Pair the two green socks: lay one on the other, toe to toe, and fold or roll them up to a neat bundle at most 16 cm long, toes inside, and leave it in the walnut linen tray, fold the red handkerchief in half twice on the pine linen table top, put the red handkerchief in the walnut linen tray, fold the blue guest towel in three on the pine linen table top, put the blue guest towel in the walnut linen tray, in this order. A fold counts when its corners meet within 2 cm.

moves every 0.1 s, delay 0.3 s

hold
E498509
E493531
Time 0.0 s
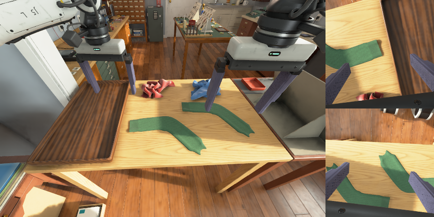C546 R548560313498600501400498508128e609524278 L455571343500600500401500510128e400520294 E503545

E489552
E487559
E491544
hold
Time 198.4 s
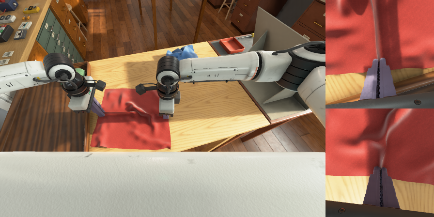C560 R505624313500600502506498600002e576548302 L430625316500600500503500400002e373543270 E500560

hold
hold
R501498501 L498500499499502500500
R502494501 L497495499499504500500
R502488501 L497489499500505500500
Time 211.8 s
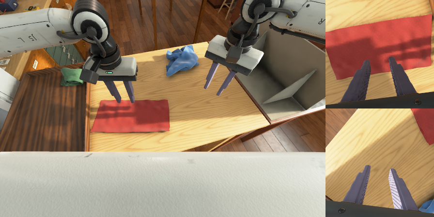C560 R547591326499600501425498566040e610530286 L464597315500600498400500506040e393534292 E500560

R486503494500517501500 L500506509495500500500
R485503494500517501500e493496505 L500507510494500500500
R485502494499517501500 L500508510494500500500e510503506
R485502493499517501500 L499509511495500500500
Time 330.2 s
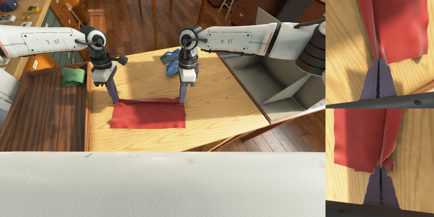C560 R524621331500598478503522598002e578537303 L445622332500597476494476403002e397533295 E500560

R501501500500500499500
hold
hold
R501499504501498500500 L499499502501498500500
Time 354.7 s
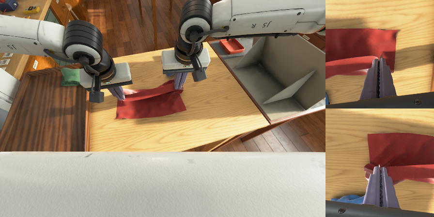C560 R514595335497598521400498492002e586520299 L457600321495597522402499483002e391518288 E500560

R499500502500499500500 L498496504
hold
hold
hold
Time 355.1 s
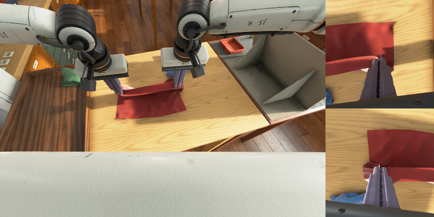C560 R513595337496598521400498491002e585520300 L456597325497598521401499490002e389517287 E500560

hold
hold
hold
R500498500 L500499500
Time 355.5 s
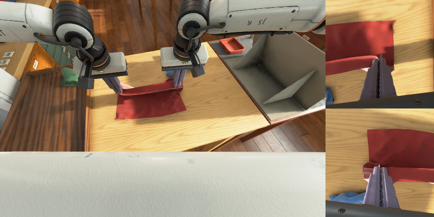C560 R513595337496598521400498490002e585520300 L456597326498598521401500490002e389517287 E500560

R499491502 L500492502499500500500
R499483505499499500500 L499483505e502490498
R499476507 L499476506499501500500
R498471508499499500500 L499472507
R497469509e493484498 L498470509498500500500
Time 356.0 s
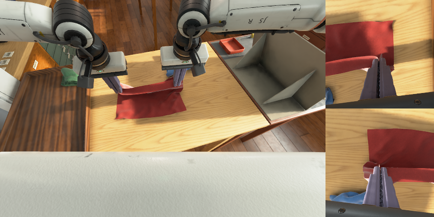C560 R513593337496598521400498490002e585520300 L456595326497598520401500490002e389516287 E500560

R498471510499500499500 L498471510
R498477511498500499500 L499476511
R498484512 L499483512499500500500
R498491514500499500500 L498491514
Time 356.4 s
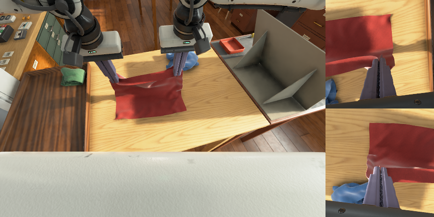C560 R512581341496598519401498489002e584514299 L455583329498598519400499491002e389511285 E500560

R497495515 L497495516
R497497518 L497497517e505497503
R496498520 L497498519
R496499520 L497498520
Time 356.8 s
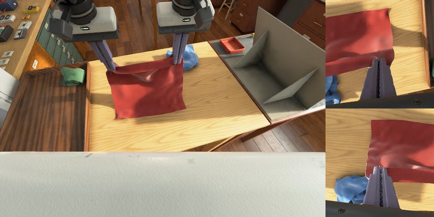C560 R511573346497598517401499488002e580511299 L454575335498599517400499491002e392508286 E500560

R496500520 L496499521
R497502519 L496502520501500500500
R497505518502500500500 L496505519502500500500
R497508518 L496507519
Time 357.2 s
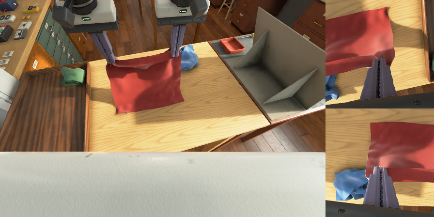C560 R509572354497598517401499488002e574512301 L453574343498599516400499491002e394508288 E500560

R497510517 L497510518502500500500
R497513518502500501500 L497513518
R498515518 L497514517502500501500
R498514516502500500500 L498514516
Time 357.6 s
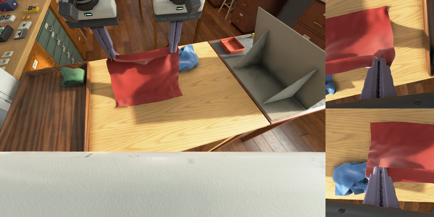C560 R508574362497598518401499488002e569514303 L451575351498598518400500490002e397510291 E500560

R497513514 L498514515
R498512513502500500500 L498514513502500500500
R498513512 L498513512
R498512512502500500500 L499513511502500500500
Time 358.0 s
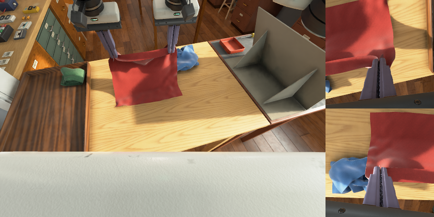C560 R507580370496598520401498488002e565518304 L450581359497598520400499490002e400513293 E500560

R497513511502500500500 L499512511502500500500
R498511510502500500500 L499511510502500500500
R499508508502500501500 L499509508
R499505504 L499504504501500500500
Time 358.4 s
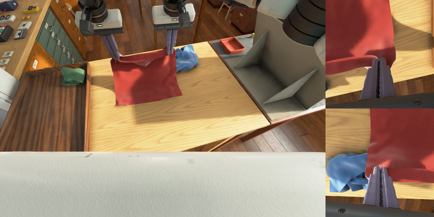C560 R506586375496597522401499488002e560522305 L450587364497598522400499490002e401517295 E500560

L500501501
hold
hold
hold
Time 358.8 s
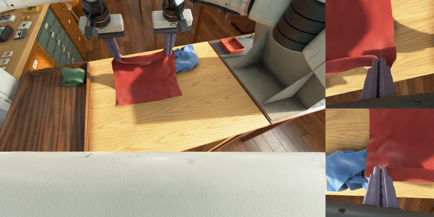C560 R505589378495597524401498488002e559525305 L449591367497597523400499490002e402519296 E500560

hold
R500490496499500500500 L500491496499500500500
R501480492498500499500 L501481492498500500500
R502473488498500499500 L502473490498500500500e499484496
R502470487497500500500 L502470489498500500500
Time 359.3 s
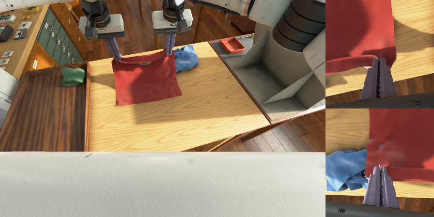C560 R505589378495597524401498488002e559525305 L449591367497597523401499490002e402519296 E500560

R502467487497500500500 L502467487497500500500
R502466486497500499500 L502466485497500500500
R502467484 L502466484497500500500
R503470483497500500500 L503468483497500499500
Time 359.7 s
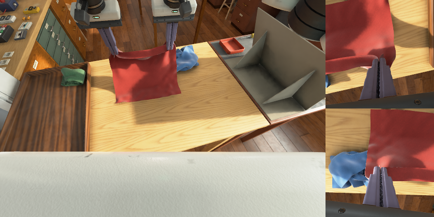C560 R506577374496598521401498489002e561519304 L450579363497598521401499490002e402514295 E500560

R503471481496500500500 L504470481497500499500
R503471479496500500500 L503473479497500500500
R503471477497500499500 L503473476496500500500
R505472476496500499500 L503472474496500499500e498485490
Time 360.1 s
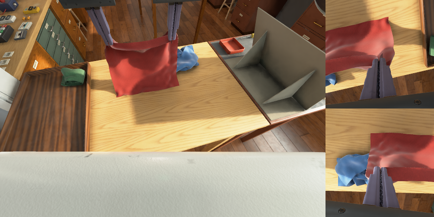C560 R507563367496598517401498489002e563512302 L451565356498599517401500490002e401508292 E500560

R506475474496500499500 L503474472496500499500
R505478471496500500500e511485492 L504478470496500500500
R505483470496500500500 L505483470496501500500
R506488469496500499500 L505487470496501500500
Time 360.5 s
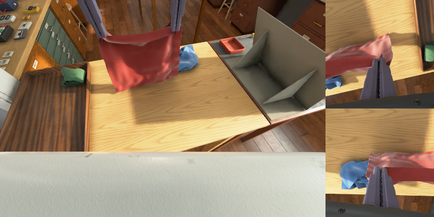C560 R509551357497599513401499489002e566504300 L452552345499599512401500490002e399501288 E500560

R506492469497500499500 L505492468496500499500
R506495467497500500500 L505496465
R506496464497500500500 L506497462498500500500
R507496462 L506496460497500500500e492493489
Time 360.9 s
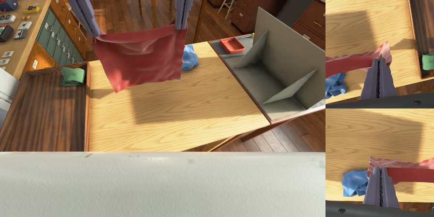C560 R511544343498600508401499489002e572499297 L454545332499600507400500491002e397497284 E500560

R507497461497500500500 L506497461497500500500
R506498461497500500500 L506498463497500500500
R506499465497500499500 L506498466497500499500
R505499469497500499500 L506498470497500499500
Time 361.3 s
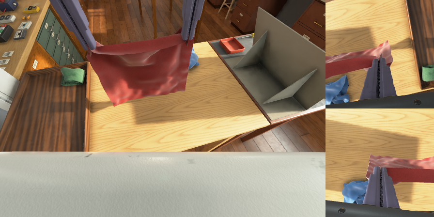C560 R514542328498600506401499489002e580498293 L456544315499600505400500490002e393496280 E500560

R504499476497500500500e507496494 L504499477e499495494
R503500483498500500500 L503500484498500500500
R502503490 L502502491
R500507495499499500500 L502506496
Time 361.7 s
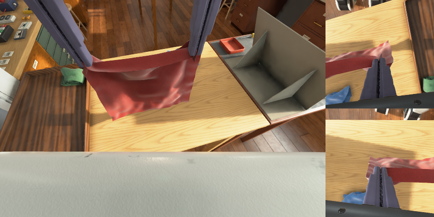C560 R516542313499600502401499489002e586497291 L459543301500600502400500490002e390494276 E500560

R500511498 L501511498
R500514498 L501514498
R500515498 L500516499
R500516500 L500517500
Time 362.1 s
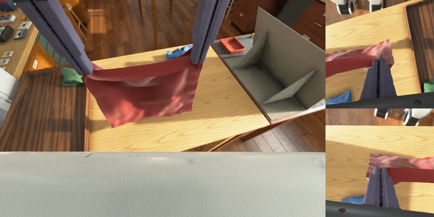C560 R517544309498600501401499488002e588496289 L460544297500600500400500490002e390493275 E500560

R499516504501500500500 L499517503
R499516507502500500500 L499516508502500500500
R498516513502500500500 L497516513e498504502
R496517518502500501500 L497517517502500500500
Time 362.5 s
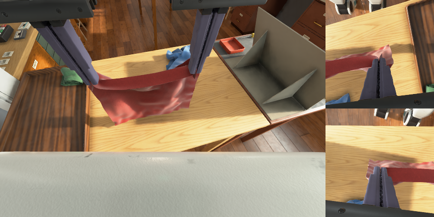C560 R517551309498600501401499489002e589499291 L460551297500600500400500490002e389496276 E500560

R495517523503500501500 L496518522503500500500
R496518526 L495518525503500501500
R496518527503500500500e493507505 L495518526503500501500
R496518527503500500500 L495518527503500500500
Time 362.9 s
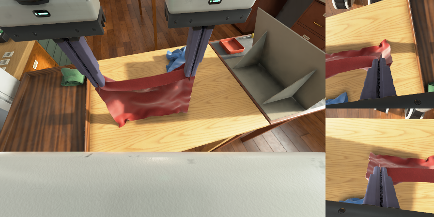C560 R515558315498600503401498489002e589503293 L459559303500600503400500490002e388499278 E500560

R496517527503500500500 L495518527503500500500
R496519526503500501500 L496518526503500500500e503506506
R496520524503500501500 L497519525503501500500
R496520523503500501500 L497519524503500501500
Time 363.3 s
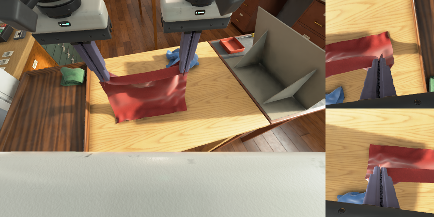C560 R514565327498600507401499489002e586506295 L457567315499600506401500490002e389503281 E500560

R496520524503500500500 L496521524503500501500
R495521525503500500500 L496522525503500500500
R496521525503500500500 L496522525503500500500
R496521523503500501500 L495522525503500500500
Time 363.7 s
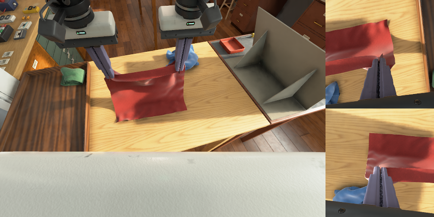C560 R512574337497599510401498489002e583511298 L455575326498599510401499490002e390507284 E500560

R497520522503500501500 L495521523503500500500
R497518521503500500500 L497519520
R497516518503500500500 L498516517503500500500
R497512514 L499512514503500501500
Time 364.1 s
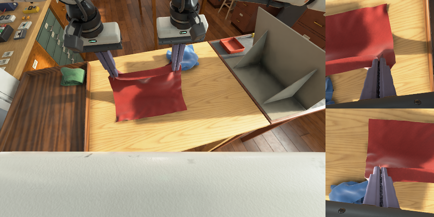C560 R510583348497599514401498489002e579517301 L453585336498599513400499490002e392512288 E500560

R498506508502499501500 L499507508
hold
L500500500
hold
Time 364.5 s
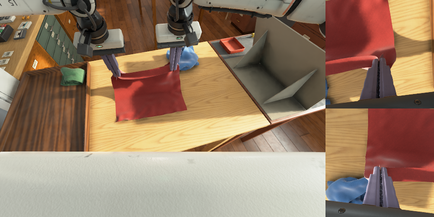C560 R509589355497599517401498489002e575521303 L453592343497599517400499490002e394516290 E500560

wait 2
R500500500
R500502498500500499500 L500501498e500497499
R501504496 L501503495
R501506494500499499500 L502505493500499500500
